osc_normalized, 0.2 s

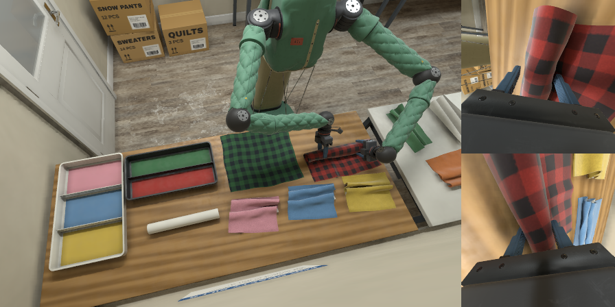R 689 27 35, 58 0 -82, 82 0 58, 52. L 698 246 38, -61 -1 -80, 80 1 -61, 69. Base. Camera 1163 -615 1272, -42 9 -90, 20 98 1

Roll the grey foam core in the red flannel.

[0.000, 0.000, 0.000, 0.000, 0.000, 0.000, 0.13, 0.000, 0.000, 0.000, 0.003, -0.003, 0.000, -0.30, 0.000, 0.000, 0.000]
